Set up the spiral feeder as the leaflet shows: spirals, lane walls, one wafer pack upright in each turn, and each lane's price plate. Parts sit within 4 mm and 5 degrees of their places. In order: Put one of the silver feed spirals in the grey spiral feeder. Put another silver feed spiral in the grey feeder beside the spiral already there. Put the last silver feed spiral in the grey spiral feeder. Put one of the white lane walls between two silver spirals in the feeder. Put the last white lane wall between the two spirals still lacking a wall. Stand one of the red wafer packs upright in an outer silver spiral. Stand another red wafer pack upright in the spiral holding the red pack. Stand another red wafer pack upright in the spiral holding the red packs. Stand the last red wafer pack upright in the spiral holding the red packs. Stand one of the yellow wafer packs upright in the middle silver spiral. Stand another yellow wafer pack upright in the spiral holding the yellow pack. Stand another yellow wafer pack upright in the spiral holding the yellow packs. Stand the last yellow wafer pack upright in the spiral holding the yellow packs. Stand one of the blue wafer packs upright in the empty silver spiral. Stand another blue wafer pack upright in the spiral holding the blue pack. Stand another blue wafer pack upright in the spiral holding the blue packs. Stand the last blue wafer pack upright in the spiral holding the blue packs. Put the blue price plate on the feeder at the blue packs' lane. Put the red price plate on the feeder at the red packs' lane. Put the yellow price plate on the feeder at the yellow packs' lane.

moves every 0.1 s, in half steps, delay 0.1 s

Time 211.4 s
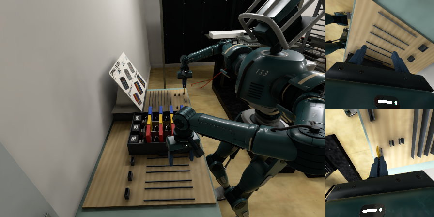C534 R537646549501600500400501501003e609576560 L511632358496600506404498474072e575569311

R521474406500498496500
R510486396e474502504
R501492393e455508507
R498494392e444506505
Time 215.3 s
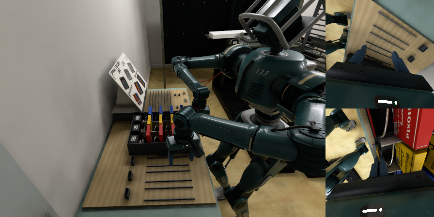C534 R536648429494599510400494500003e521583495 L511632358496600506404498474072e575569311

R499504503488500500500
R498506504486500500500
R498508504488500500500
R499510503
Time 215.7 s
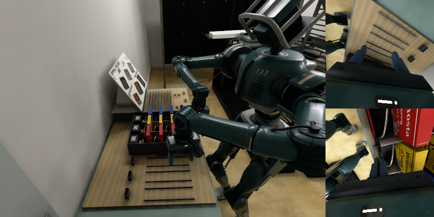C534 R536649430493600501400493500003e522584502 L511632358496600506404498474072e575569311

R500512500
R500512500
R500510500
R501510502
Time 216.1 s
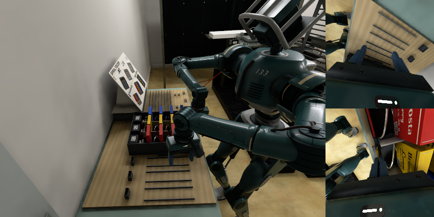C534 R536651430493600500400493500003e522586502 L511633358496600506404498474072e575569311

R500510500
R500508500
R500506500
hold
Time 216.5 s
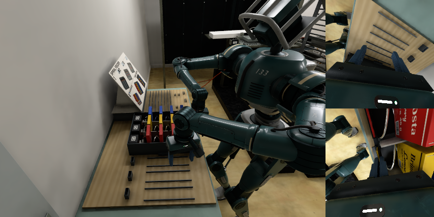C534 R536653430493600500400493500003e522586501 L511632358496600506404498474072e575569311

hold
R500500500500500500500
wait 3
R500500500500500500515
R500500500500500500507
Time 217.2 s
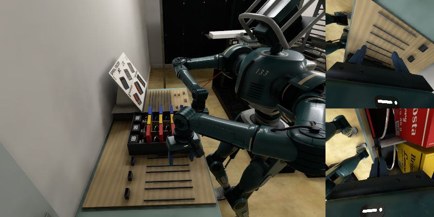C534 R536653430493600501400493500005e522586501 L511632358496600506404498474072e575569311

hold
hold
R500494500
R503476501499500498500
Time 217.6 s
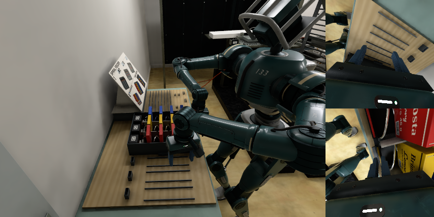C534 R536652430493600501400493500010e522586501 L511632358496600506404498474072e575569311

R507452500499500498505
R516424499
R522404501500500500520
R521394499
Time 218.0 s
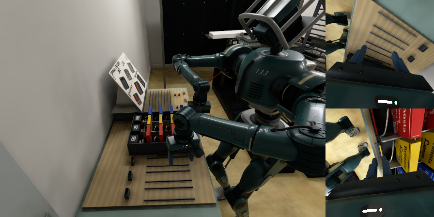C534 R539637430493600500400493500024e522579502 L511632358496600506404498474072e575569311

R517394501500500500527
R516396499
R514404500502500499521e505440492
R512426500
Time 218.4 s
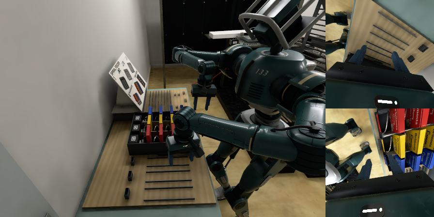C534 R543615430493600500400493500057e522566501 L511633358496600506404498474072e575569311

R506452498
R502478499
hold
hold
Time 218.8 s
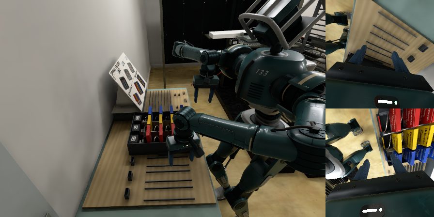C534 R544608430494600500400494500060e523562500 L511632358496600506404498474072e575569311

hold
hold
hold
hold
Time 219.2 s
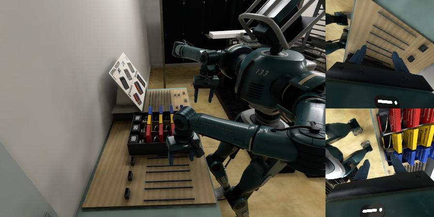C534 R544609430494600500400494500060e523563500 L511632358496600506404498474072e575569311

hold
hold
hold
hold
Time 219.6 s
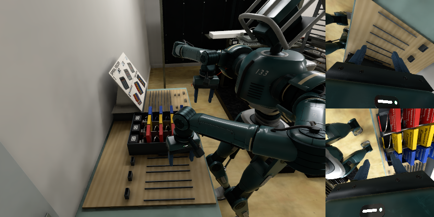C534 R544609430494600500400494500060e523563500 L511632358496600506404498474072e575569311

done
